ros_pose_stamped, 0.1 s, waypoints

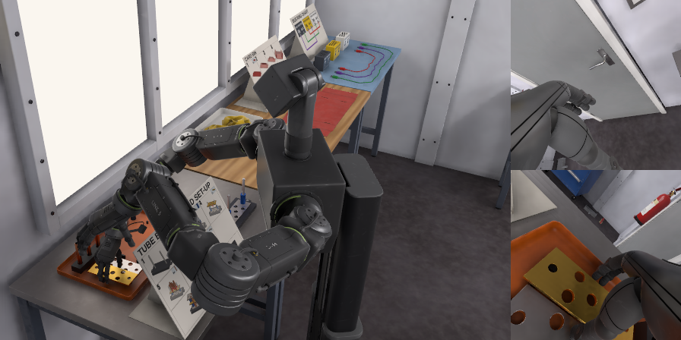R 560 -208 873, 0 0 -100, 48 88 0, 62, tips 13 2 104, 20 77 105, 5 77 105, -8 34 56, -18 32 50. L 493 166 1297, 0 0 -100, -100 0 0, 81, tips 13 10 103, 18 -89 104, 3 -90 105, -11 -90 102, -24 -88 86. Base. Camera 319 1102 2071, -13 -84 -53, -99 12 4
right_pose: {position: {x: 0.5604, y: -0.2081, z: 0.8729}, orientation: {x: -0.246, y: -0.969, z: 0.000, w: 0.000}}
right_gripper: {position: 0.0622}
right_thumb: {thumb_x: 0.0130, thumb_y: 0.0022, thumb_z: 0.1043}
right_index: {index_x: 0.0196, index_y: 0.0771, index_z: 0.1054}
right_middle: {middle_x: 0.0053, middle_y: 0.0770, middle_z: 0.1051}
right_ring: {ring_x: -0.0083, ring_y: 0.0336, ring_z: 0.0560}
right_little: {little_x: -0.0180, little_y: 0.0324, little_z: 0.0501}
left_pose: {position: {x: 0.4933, y: 0.1661, z: 1.2973}, orientation: {x: 0.707, y: -0.707, z: -0.001, w: 0.001}}
left_gripper: {position: 0.0806}
left_thumb: {thumb_x: 0.0127, thumb_y: 0.0104, thumb_z: 0.1033}
left_index: {index_x: 0.0177, index_y: -0.0891, index_z: 0.1042}
left_middle: {middle_x: 0.0034, middle_y: -0.0896, middle_z: 0.1052}
left_ring: {ring_x: -0.0105, ring_y: -0.0901, ring_z: 0.1021}
left_little: {little_x: -0.0237, little_y: -0.0879, little_z: 0.0857}
base: {forward: 0.0000, left: 0.0000, turn_left: 0.000}

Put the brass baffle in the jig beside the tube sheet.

right_pose: {position: {x: 0.5607, y: -0.2079, z: 0.8726}, orientation: {x: -0.249, y: -0.969, z: 0.000, w: 0.000}}
right_gripper: {position: 0.0621}
right_thumb: {thumb_x: 0.0130, thumb_y: 0.0041, thumb_z: 0.1042}
right_index: {index_x: 0.0196, index_y: 0.0755, index_z: 0.1054}
right_middle: {middle_x: 0.0053, middle_y: 0.0755, middle_z: 0.1050}
right_ring: {ring_x: -0.0084, ring_y: 0.0336, ring_z: 0.0557}
right_little: {little_x: -0.0183, little_y: 0.0326, little_z: 0.0505}
left_pose: {position: {x: 0.4932, y: 0.1664, z: 1.2973}, orientation: {x: 0.707, y: -0.707, z: -0.001, w: 0.001}}
base: {forward: 0.0002, left: -0.0002, turn_left: 0.000}
